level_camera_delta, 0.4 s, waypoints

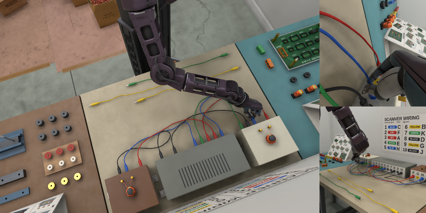R 350 927 296, 20 79 -58, 94 0 33, 0, tips 12 32 104, 14 46 105, 6 38 53, -8 36 48, -18 35 43. Base. Camera 965, -5 93 36, 100 5 0

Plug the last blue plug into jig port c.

R499500502500500500500t501507498i502492498m500499502r499500500l500500500 B500500500
